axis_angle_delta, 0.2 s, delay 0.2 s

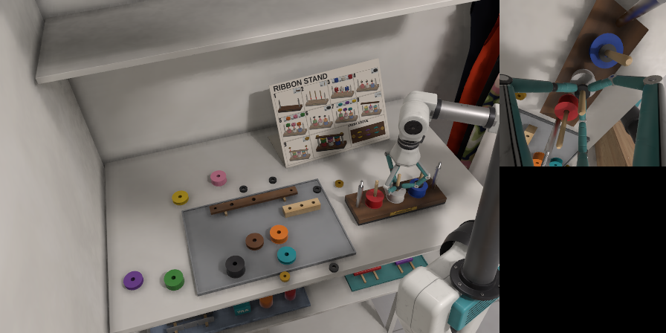R 435 -321 58, 0 0 -100, -95 31 0, 22, tips 0 -17 167, 15 8 167, -16 8 167. Base. Camera -144 538 1133, 62 -36 -70, -55 -83 -7

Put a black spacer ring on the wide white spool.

position: 0.0 -0.1 -1.6; rotation: 0.16 -0.98 -0.10 0.2; gripper: 2.6; thumb: 0.0 -0.3 0.0; index: 0.1 0.1 0.0; middle: -0.1 0.0 0.0
base: 0.0 0.0 0.0
